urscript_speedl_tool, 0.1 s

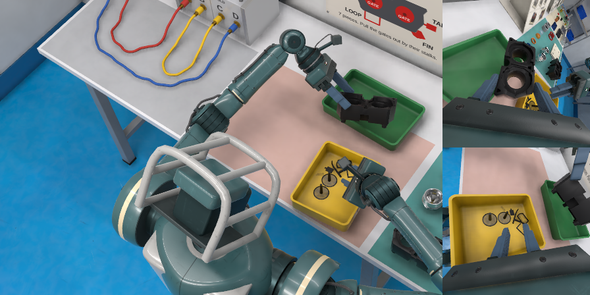R 120 1505 860, -26 71 65, 53 -45 71, 28. L 133 1466 1075, 64 60 -48, -21 -47 -86, 73. Base. Camera 1594, -12 83 54, 99 14 0

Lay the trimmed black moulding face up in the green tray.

speedl(in_tool([-0.047, -0.016, -0.143, 0.34, 0.23, 0.42]), a=5) # right
rq_move(97) # right
speedl(in_tool([0.013, -0.066, -0.003, 0.31, 0.01, 0.66]), a=5) # left
rq_move(107) # left
set_base([0.000, 0.000, 0.00])
